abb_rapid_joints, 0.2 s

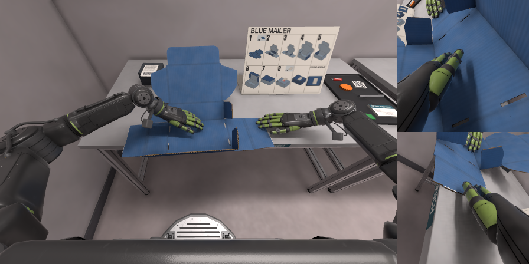R joints 42 60 -43 71 116 -73 -81, 483 -355 790, 6 19 -98, 27 94 20, 29, tips 55 104 74, 27 142 98, 2 153 102, -17 144 98, -40 122 85. L joints 67 39 -74 93 91 -61 -34, 481 85 814, 1 3 -100, -15 99 2, 29, tips 56 -104 74, 27 -144 97, 5 -153 102, -18 -145 98, -40 -123 85. Torso joints 348. Base. Head 0 52. Camera 97 -1 1310, 61 0 -79, 0 -100 0
T_ROB_R: MoveAbsJ [41.8,60.3,-42.9,71.4,116.3,-73.1,-80.9], vmax, fine, tool0;
T_ROB_R: g_MoveTo 29.0;
T_ROB_R: Set_thumb [55.4,103.9,74.0];
T_ROB_R: Set_index [27.2,142.5,98.0];
T_ROB_R: Set_middle [2.4,153.4,102.3];
T_ROB_R: Set_ring [-17.1,144.1,98.2];
T_ROB_R: Set_little [-40.3,122.3,85.5];
T_ROB_L: MoveAbsJ [67.1,39.0,-74.4,93.5,90.8,-60.5,-34.4], vmax, fine, tool0;
T_ROB_L: g_MoveTo 29.1;
T_ROB_L: Set_thumb [56.0,-104.1,73.9];
T_ROB_L: Set_index [26.7,-143.6,96.5];
T_ROB_L: Set_middle [4.6,-152.8,101.8];
T_ROB_L: Set_ring [-17.6,-144.5,97.7];
T_ROB_L: Set_little [-39.9,-123.1,84.9];
Set_torso [348.0];
Set_base [0.0,0.0,0.0];
Set_head [-0.1,52.0];

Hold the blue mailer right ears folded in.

T_ROB_R: MoveAbsJ [40.8,61.4,-43.2,73.4,115.6,-72.7,-80.2], vmax, fine, tool0;
T_ROB_R: g_MoveTo 13.9;
T_ROB_R: Set_index [26.2,142.5,98.0];
T_ROB_R: Set_middle [7.4,147.4,108.2];
T_ROB_R: Set_ring [-17.4,144.4,97.9];
T_ROB_R: Set_little [-40.3,122.2,85.6];
T_ROB_L: MoveAbsJ [67.2,38.9,-74.6,93.4,90.6,-60.7,-34.1], vmax, fine, tool0;
T_ROB_L: g_MoveTo 28.1;
T_ROB_L: Set_thumb [56.4,-104.0,74.6];
T_ROB_L: Set_index [26.7,-143.6,96.8];
T_ROB_L: Set_middle [2.9,-150.7,105.0];
T_ROB_L: Set_ring [-17.6,-145.2,97.3];
T_ROB_L: Set_little [-40.5,-122.3,85.7];
